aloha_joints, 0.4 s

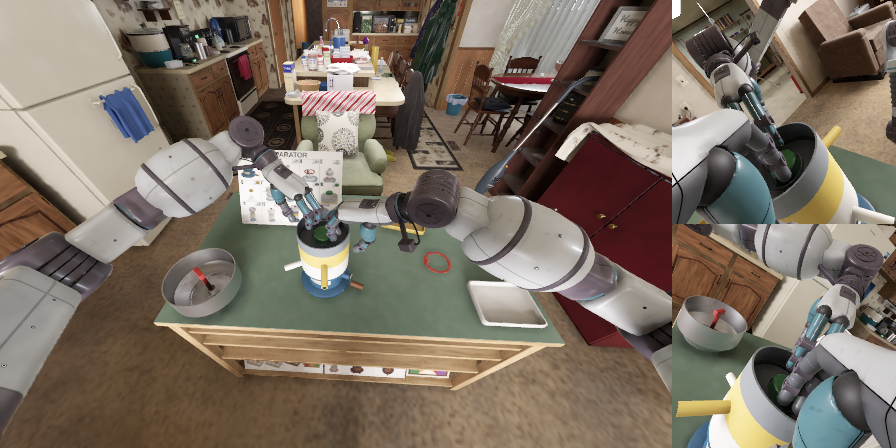R joints 69 49 -53 128 63 -57 7, 578 -26 1012, 12 19 -97, 48 85 23, 46, tips 21 25 153, 30 92 154, 6 91 154. L joints 82 39 -56 91 114 -90 -73, 651 102 1017, -9 -18 -98, 49 85 -20, 47, tips 21 -24 153, 30 -92 155, 6 -92 154. Torso joints 491. Base. Head 0 45. Camera 191 0 1459, 71 0 -71, 0 -100 0
[1.429, 0.689, -0.977, 1.587, 1.992, -1.568, -1.265, 0.40, 0.021, -0.024, 0.153, 0.030, -0.092, 0.155, 0.006, -0.092, 0.154, 1.197, 0.862, -0.931, 2.233, 1.105, -0.996, 0.128, 0.39, 0.021, 0.025, 0.153, 0.030, 0.092, 0.154, 0.006, 0.091, 0.154, 0.491, 0.000, 0.000, 0.000, 0.002, 0.784]

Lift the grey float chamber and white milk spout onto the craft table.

[1.460, 0.700, -0.957, 1.614, 2.009, -1.572, -1.194, 0.42, 0.021, -0.023, 0.153, 0.030, -0.092, 0.155, 0.006, -0.093, 0.154, 1.227, 0.856, -0.916, 2.242, 1.130, -1.028, 0.143, 0.42, 0.021, 0.023, 0.153, 0.029, 0.093, 0.154, 0.006, 0.093, 0.154, 0.491, 0.000, 0.000, 0.000, 0.002, 0.784]
